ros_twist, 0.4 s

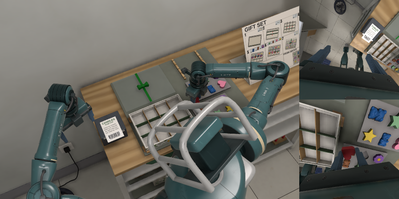R 361 -364 945, 0 0 -100, 13 -99 0, 37. L 477 158 1189, 0 0 -100, 0 -100 0, 110. Base. Camera -156 323 2147, 46 -36 -81, -69 -72 -7

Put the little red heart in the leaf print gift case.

right_twist: {linear: {x: 0.060, y: 0.073, z: -0.001}, angular: {x: 0.00, y: 0.00, z: 1.44}}
right_gripper: {position: 0.029}
left_twist: {linear: {x: 0.000, y: 0.000, z: 0.000}, angular: {x: 0.00, y: 0.00, z: 0.00}}
left_gripper: {position: 0.110}
cmd_vel: {linear: {x: 0.000, y: 0.000}, angular: {z: 0.000}}
